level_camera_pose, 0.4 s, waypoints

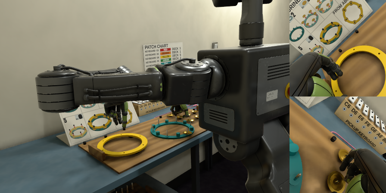R 173 419 1242, 0 100 0, -67 0 74, 28, tips 16 17 107, 17 76 108, 6 44 74, -10 40 66, -21 39 59. L -117 298 862, 0 100 0, 51 0 -86, 37, tips 15 -21 124, 24 -73 125, 7 -73 125, -10 -40 66, -21 -39 60. Base. Camera 439, -2 22 98, 100 7 0
R543605560500600500433500574028t500500500i500500500m500500500r500500500l500500500 L471574465500600500551500414037t500500500i500500500m500500500r500500500l500500500 B500500500

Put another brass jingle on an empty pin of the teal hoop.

R543605560500600500433500574023t500504499i500493498r500500499 L471575465500600500551500414038
